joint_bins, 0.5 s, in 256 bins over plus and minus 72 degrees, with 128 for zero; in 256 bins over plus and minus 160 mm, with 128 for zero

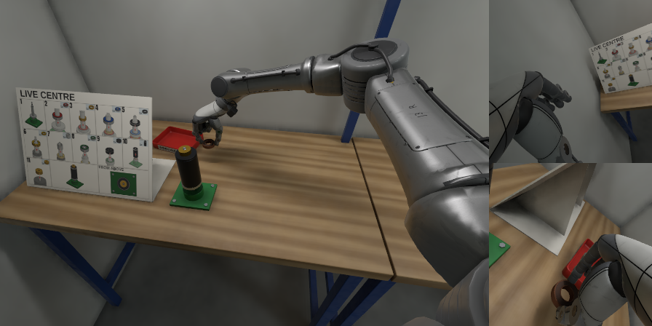R joints 88 46 -93 75 117 -38 -25, 776 -136 83, 1 0 -100, 51 86 1, 22, tips 14 24 134, 16 76 135, 7 49 68, -11 46 60. L joints 18 108 28 103 106 -94 26, 457 521 503, 0 0 -100, -100 0 0, 104, tips 9 10 133, 25 -112 135, 7 -113 135, -11 -113 131. Torso joints 709. Base. Head -20 41. Camera 130 -30 555, 70 -26 -66, -34 -94 0

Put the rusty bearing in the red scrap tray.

128 129 127 130 128 129 129 16 128 128 128 128 128 128 128 128 128 128 128 128 129 127 130 129 127 126 129 255 128 128 128 128 128 128 128 128 128 128 128 128 128 142 135 128 128 128
